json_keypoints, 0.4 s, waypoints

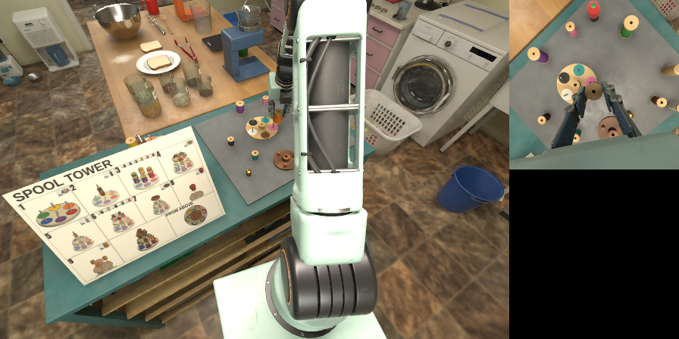R 611 -177 114, 29 -7 -96, -23 -97 1, 34. Base. Head -18 54. Camera -11 113 697, 56 -18 -81, -30 -95 0
{"arm": {"points": [576.2, -168.7, 228.2, 616.8, -150.9, 113.4, 604.3, -204.0, 113.7]}, "base": [0.0, 0.0, 0.000], "head": [-0.306, 0.949]}

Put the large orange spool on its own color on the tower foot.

{"arm": {"points": [628.5, -22.4, 235.9, 663.3, 1.6, 121.2, 664.2, -45.3, 121.2]}, "base": [-0.1, 0.1, 0.000]}
